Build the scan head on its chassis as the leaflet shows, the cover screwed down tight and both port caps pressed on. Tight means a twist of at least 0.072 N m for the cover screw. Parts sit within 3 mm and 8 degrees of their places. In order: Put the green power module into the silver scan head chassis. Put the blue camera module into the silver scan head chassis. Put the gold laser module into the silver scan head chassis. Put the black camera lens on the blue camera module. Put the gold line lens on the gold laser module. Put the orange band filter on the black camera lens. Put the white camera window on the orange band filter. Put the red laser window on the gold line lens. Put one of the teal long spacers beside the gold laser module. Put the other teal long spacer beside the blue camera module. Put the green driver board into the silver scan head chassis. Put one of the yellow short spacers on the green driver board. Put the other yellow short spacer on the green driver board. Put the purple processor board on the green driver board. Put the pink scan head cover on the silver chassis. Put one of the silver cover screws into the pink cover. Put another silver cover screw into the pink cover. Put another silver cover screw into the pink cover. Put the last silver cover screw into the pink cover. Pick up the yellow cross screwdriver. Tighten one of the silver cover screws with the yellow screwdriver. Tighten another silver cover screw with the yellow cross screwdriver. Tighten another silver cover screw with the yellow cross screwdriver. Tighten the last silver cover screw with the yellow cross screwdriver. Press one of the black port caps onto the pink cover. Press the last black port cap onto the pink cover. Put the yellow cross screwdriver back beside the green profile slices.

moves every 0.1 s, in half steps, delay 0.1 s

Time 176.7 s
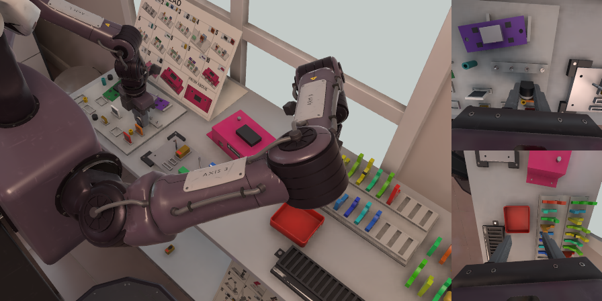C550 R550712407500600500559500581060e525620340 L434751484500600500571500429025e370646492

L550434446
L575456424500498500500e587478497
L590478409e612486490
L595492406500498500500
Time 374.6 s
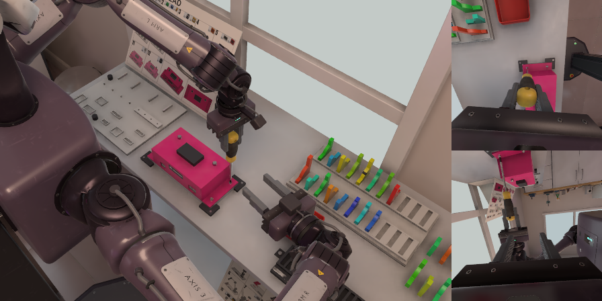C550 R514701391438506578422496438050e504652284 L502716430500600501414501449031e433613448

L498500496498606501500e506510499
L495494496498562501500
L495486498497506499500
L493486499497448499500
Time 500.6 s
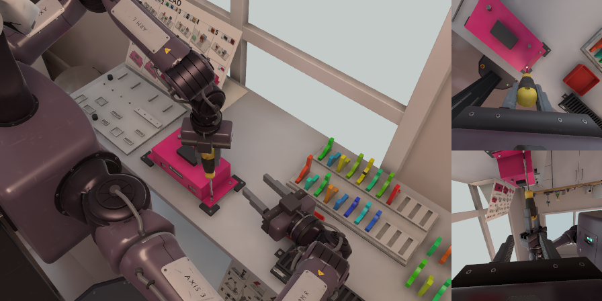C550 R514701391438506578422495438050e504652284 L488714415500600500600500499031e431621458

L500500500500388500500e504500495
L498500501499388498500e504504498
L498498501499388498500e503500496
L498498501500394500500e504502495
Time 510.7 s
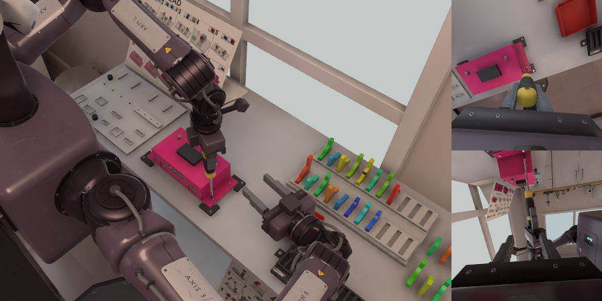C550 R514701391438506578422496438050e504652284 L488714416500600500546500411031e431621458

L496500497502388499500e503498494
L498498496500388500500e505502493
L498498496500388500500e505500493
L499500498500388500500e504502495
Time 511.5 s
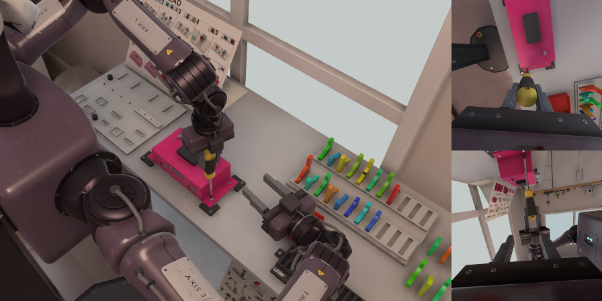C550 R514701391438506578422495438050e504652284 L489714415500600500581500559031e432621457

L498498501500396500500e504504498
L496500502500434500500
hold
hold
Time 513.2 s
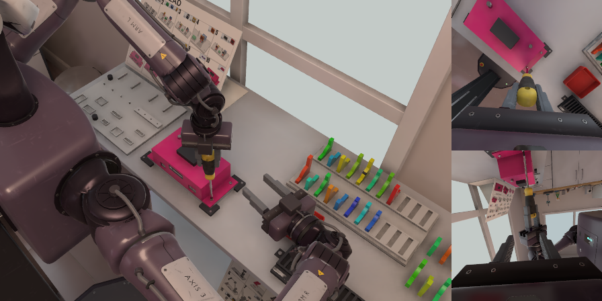C550 R514701391438506578422496438050e504652284 L488716416500600500598499480031e429611451

L497500504502614499500e498470462
L499500503502612499500
L499500503502612499500e501488477
L501500502502614499500e504502491
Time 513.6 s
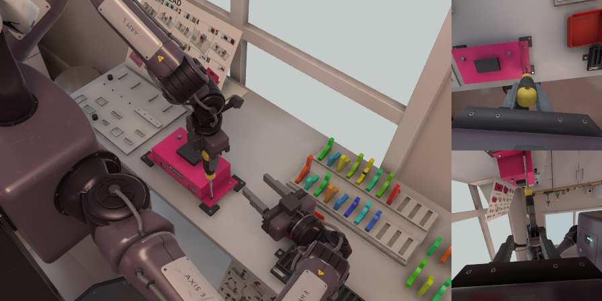C550 R514701391438506578422496438050e505652284 L488716416500600499549499413031e428605445

L501500502502614499500e505508502
L501500502501614497500e506508503
L501500502501612497500e504502498
L500500500501612497500e503502494
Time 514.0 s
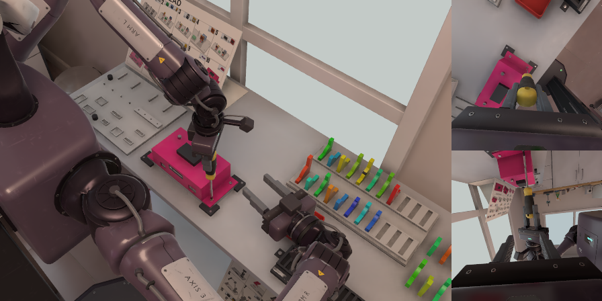C550 R514701391438506578422496438050e505652284 L489716416500600500465500406031e428605444

L502500499501614497500e504504495
L501500497502614499500e506506499
L501500497500614500500e506506499
L499500498499614498500e504504498
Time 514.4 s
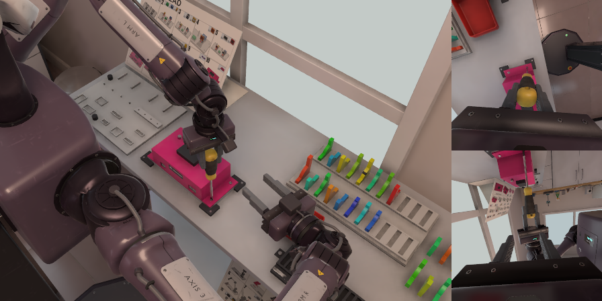C550 R514701391438506578422496438050e504652284 L489716416500600501406500466031e429605444

L499500498499604498500e501502497
L497492499499560498500
L496484500499504498500
L496486502499448498500
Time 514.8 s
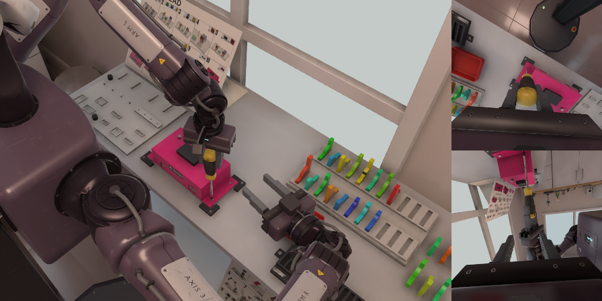C550 R514701391438506578422495438050e504652284 L489715416500600500406500534031e428604443

L495494503500408500500
L494498501500390500500
L496498500500388500500
L496498500500388500500
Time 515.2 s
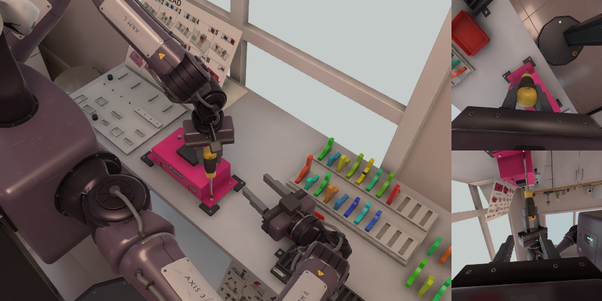C550 R514701391438506578422496438050e504652284 L489714416500600500403500476031e428608449

L496500500500388500500
L493500499500388500500
L493498499499388498500
L495498498499388498500e507522512
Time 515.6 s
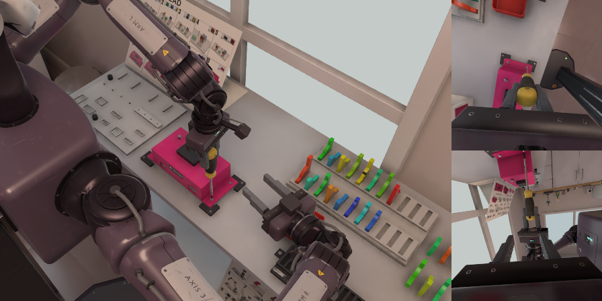C550 R515701391438506578422496438050e504652284 L489714416500600500454500411031e430615455

L495500498500388500500
L496500497500388500500
L496498497500388500500e507516501
L496498497500388500500e504504495
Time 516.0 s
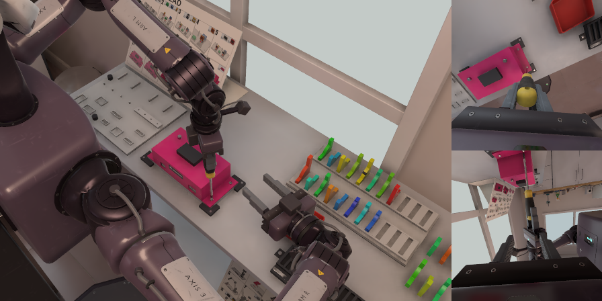C550 R514701391438506578422496438050e504652284 L488714416500600500537500407031e431621458

L496500497500388500500e503498494
L496500497500386500500e504502495
L498498496500388500500e504500495
L498498496499388498500e504500495
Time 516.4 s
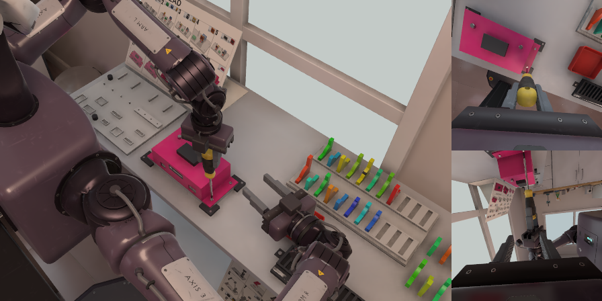C550 R514701391438506578422496438050e504652284 L488714416500600500594500467031e431621458

L499498498500388500500e504502495
L498500501500388500500e503500494
L500498500500386500500e504504495
L500498500499386498500e503502496
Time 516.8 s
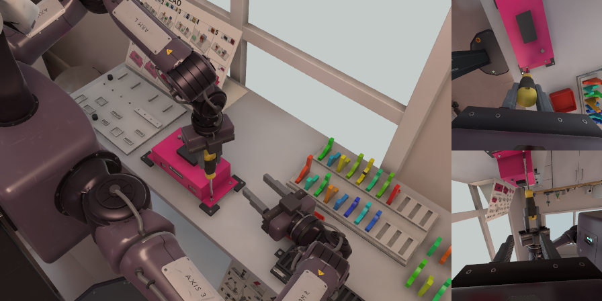C550 R514701391438506578422495438050e504652284 L489714415500600500587500549031e432621458

L497498499499396498500e504506498
L496498500500436500500
L498498501500478500500
L498500501500496500500
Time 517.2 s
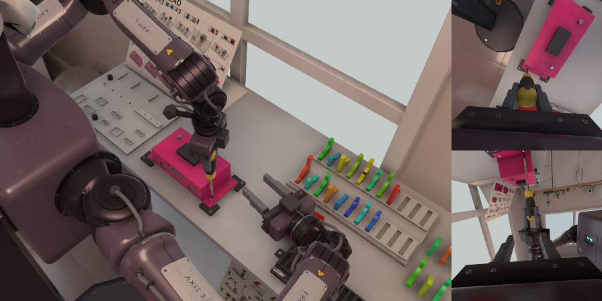C550 R514701391438506578422496438050e504652284 L489714415500600500534499594031e432622458

hold
hold
L493498499
L493500499498500501500
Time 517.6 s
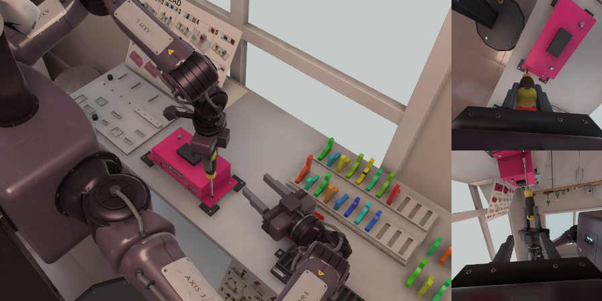C550 R515701391438506578422496438050e504652284 L489714415500600500532500595031e432623458

hold
hold
hold
L498504501
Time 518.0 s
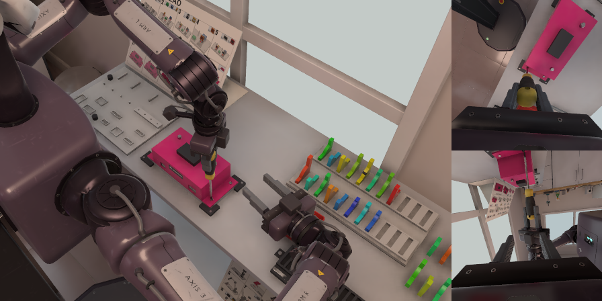C550 R514701391438506578422495438050e504652284 L489715415500600500532501595031e432623458

L498508501502510499500
L496506500502550499500
L494500501502590499500e499474485
L494500501502608499500
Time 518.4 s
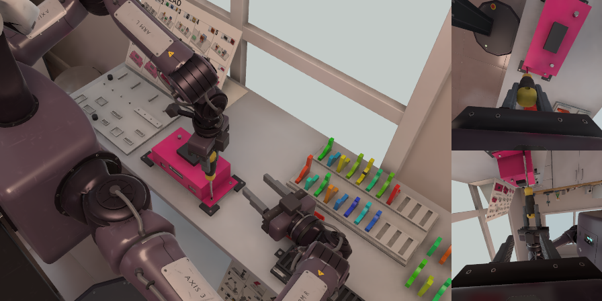C550 R514701391438506578422496438050e504652284 L489716415500600500555500583031e432622458

L494500501502614499500e497466477
L495500503502614499500
L495500503502614499500
L495500503502614499500e497468470
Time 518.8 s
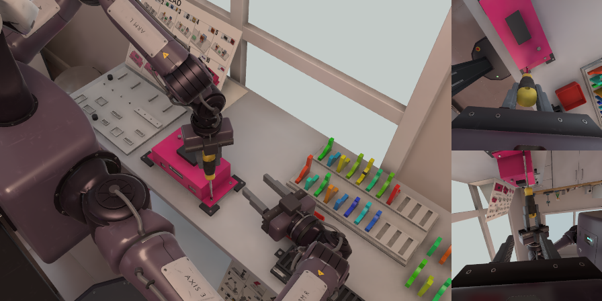C550 R514701391438506578422495438050e505652284 L488716415500600499599500512031e430615454

L497500504502614499500
L497500504502614499500
L497500504502614499500e497472461
L499500503504614498500
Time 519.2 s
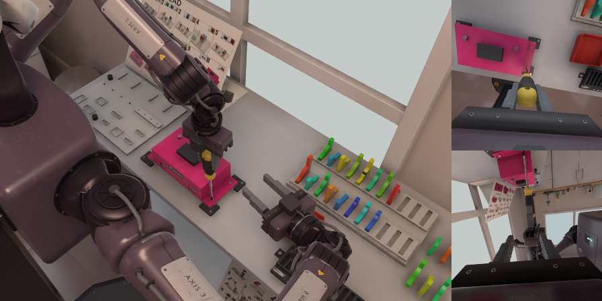C550 R514701391438506578422496438050e505652284 L488716416500600499573499432031e429608449

L499500503504612498500e503488476
L499500503504612498500e507502492
L502500504502612499500e506506499
L502500504502614499500e506508499
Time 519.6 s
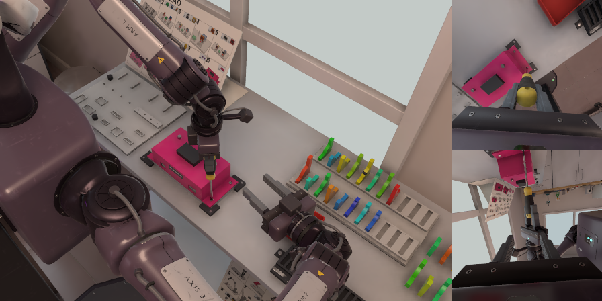C550 R514701391438506578422496438050e504652284 L489716416500600500496500400031e428605444

L501502502501614497500e504502495
L500502500501614497500e503500494
L502502499501614497500e506504494
L502502499502614499500e506508499
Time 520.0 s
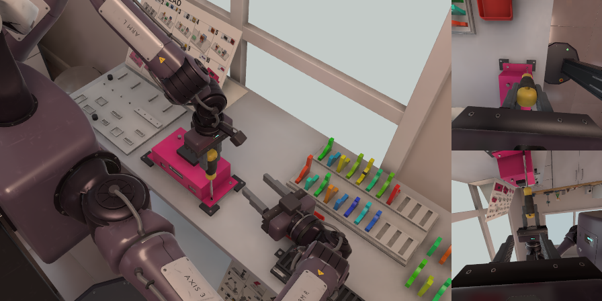C550 R514701391438506578422496438050e505652284 L489716416500600500421500438031e429605444

L501502497501614497500e505508502
L499502498501614497500e504504498
L499500498499604498500e503500494
L498492501499560498500
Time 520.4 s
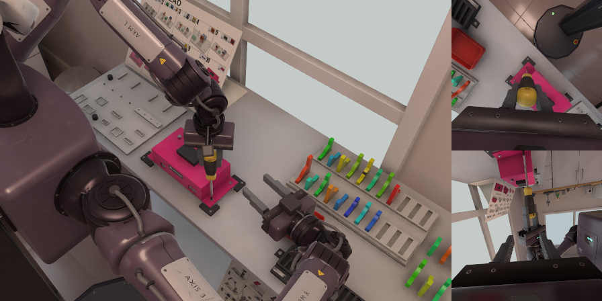C550 R514701391438506578422496438050e505652284 L489716416500600500402500519031e429605444

L496484502501506497500
L496486502502448499500
L494494501500406500500
L494498501499390498500
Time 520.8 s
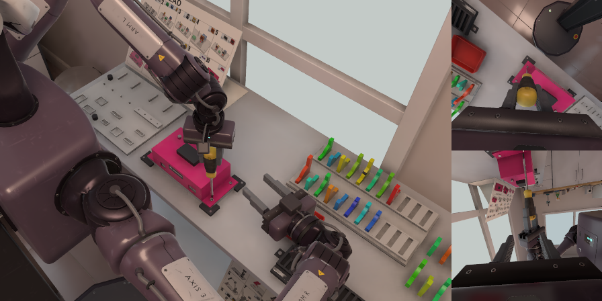C550 R514701391438506578422496438050e504652284 L489714416500600501400500508031e428605445

L496498502499388498500
L496498500498388501500
L493500499500390500500
L493500499500390500500
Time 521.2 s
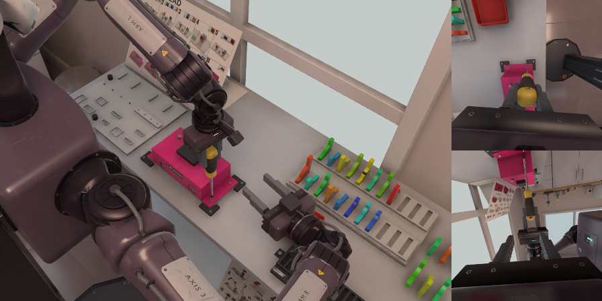C550 R514701391438506578422495438050e504652284 L489714417500600500428500430031e429611452

L495498498500388500500
L495498498500386500500e507524510
L496500497500388500500
L495500496500388500500
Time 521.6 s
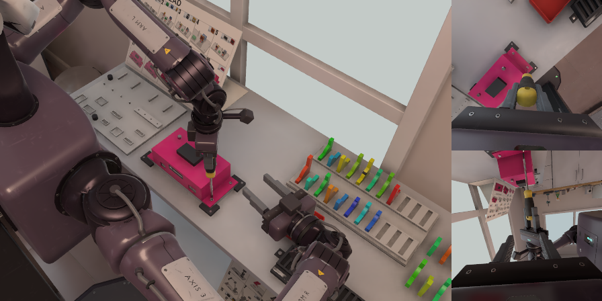C550 R514701391438506578422495438050e504652284 L489714416500600500505500400031e430618457

L496498497502388499500e506516503
L496498497500388500500e504504498
L496500497499388498500e503498496
L496500497499388498500e504502495
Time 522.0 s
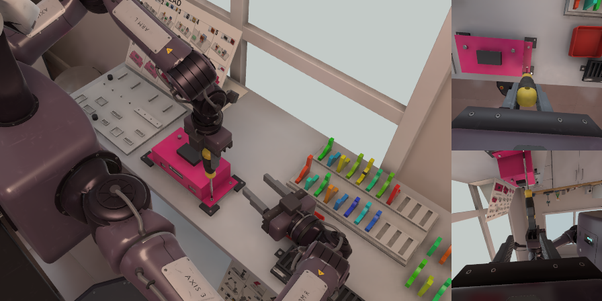C550 R514701391438506578422496438050e504652284 L489714416500600500579500438031e431622458

L497498499500388500500e503500494
L497498499500388500500e505500493
L499498498500388500500e506502494
L499498498500388500500e505500493
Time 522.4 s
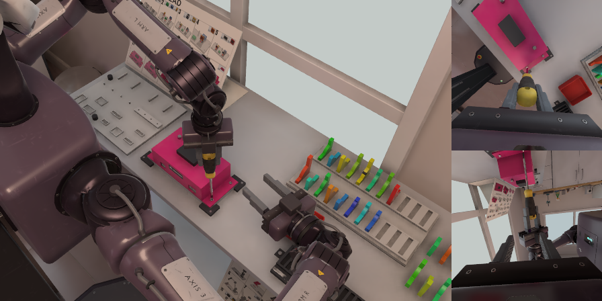C550 R514701391438506578422496438050e504652284 L489714416500600500598500519031e431621458

L499500498500386500500e504504495
L500498500499386498500e503502496
L498498501499396498500e503506501
L496498502500436500500
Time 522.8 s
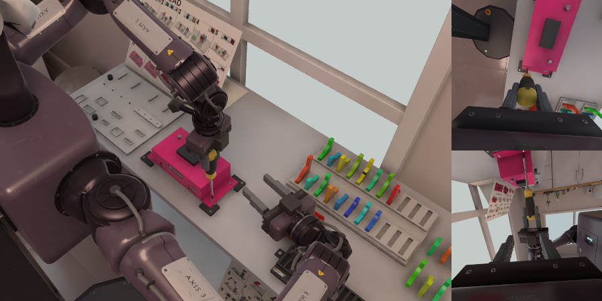C550 R514701391438506578422496438050e504652284 L489714415500600500550499587031e432622458

L496500500500478500500
L497500499500496500500
L497498499
hold
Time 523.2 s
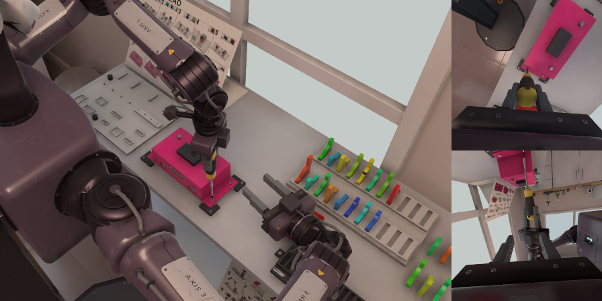C550 R514701391438506578422496438050e504652284 L489715415500600500533500595031e432623458

L495498498
hold
hold
hold
L497504499498500501500
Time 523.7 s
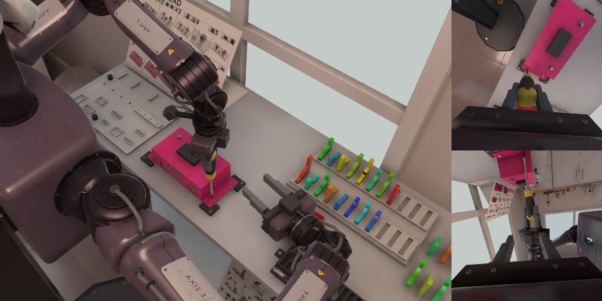C550 R514701391438506578422495438050e504652284 L489715415500600500533500594031e432623458

L497510499498508501500
L495508498500548500500
L493502499499590498500e496476488
L491500500499608498500
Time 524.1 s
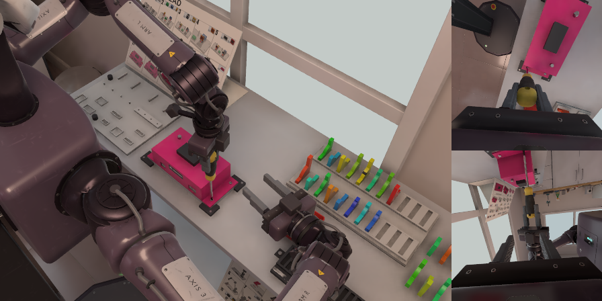C550 R515701391438506578422495438050e504652284 L489716415500600500555500583031e432623458

L491500500500614500500
L494500501500614500500e498468474
L495500503500612500500
L494500501500614500500
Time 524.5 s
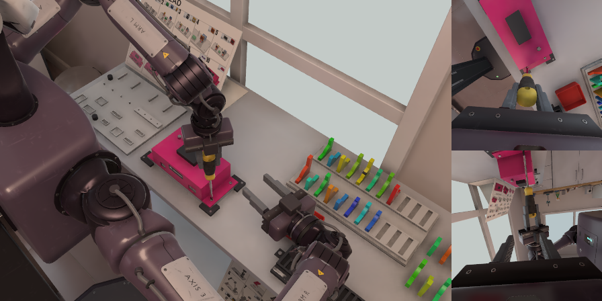C550 R514701391438506578422495438050e504652284 L488716416500600499599500513031e430615454

L496500500502614499500e498470467
L496502502500614500500
L497502504500614500500
L498502501500614500500
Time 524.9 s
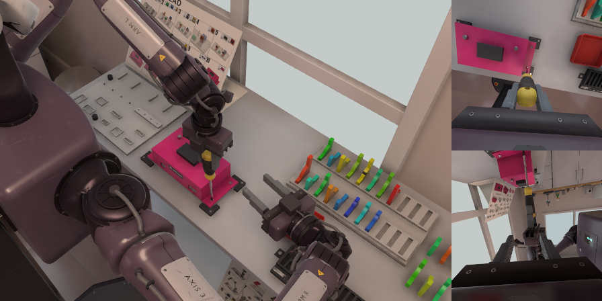C550 R514701391438506578422496438050e504652284 L488716416500600499574499433031e429608449

L498502501500614500500e502486474
L498502501500614500500e503498489
L498502501499614498500e505504497
L500502500499614498500e506506499
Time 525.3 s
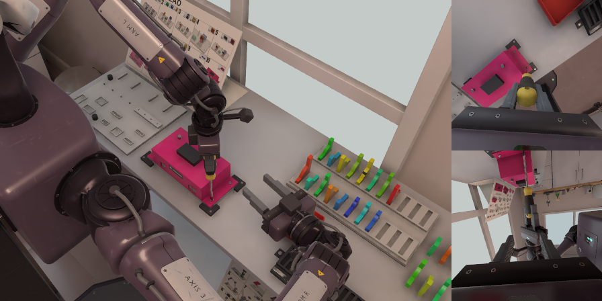C550 R514701391438506578422496438050e504652284 L489716416499600500497500400031e428605444

L500502500499614498500e506506499
L499502498499612498500e506508499
L501502497499614498500e505508502
L501502497499614498500e507510501
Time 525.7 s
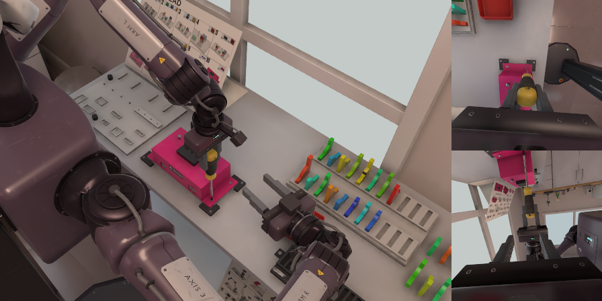C550 R514701391438506578422496438050e505652284 L489716416500600500422500438031e429605444

L501502497499614498500e506508499
L498502496497614499500e504506500
L498500496497604499500e504504498
L496492497499560498500
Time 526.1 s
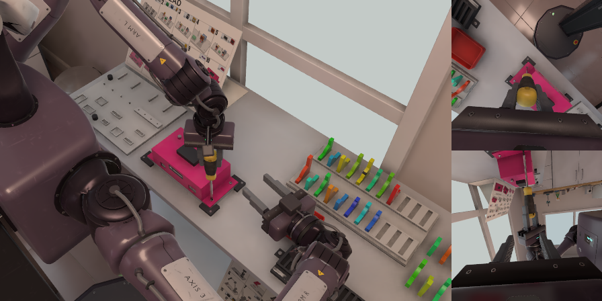C550 R514701391438506578422496438050e504652284 L489716416500600500402500519031e429605444

L496484500500506500500
L496486502498448501500
L496494502498406501500
L495498503500390500500
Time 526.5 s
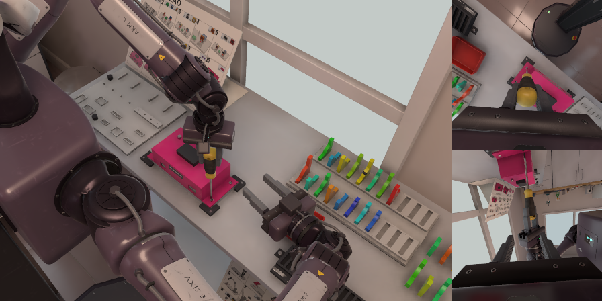C550 R514701391438506578422496438050e504652284 L489714416499600499400499508031e428605445

L495498503502388499500
L496500500502388499500
L495500498500388500500
L495498498500388500500
